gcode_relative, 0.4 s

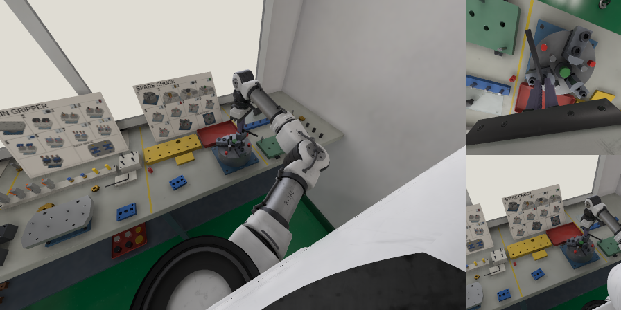R 748 -321 999, 0 0 -100, -51 86 0, 7. Base. Head -26 49. Camera 240 -34 1469, 60 -29 -75, -44 -90 0

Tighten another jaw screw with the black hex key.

G91 G1 X0.0 Y-0.2 Z0.4 A0.0 B0.0 C-9.1 S0.0
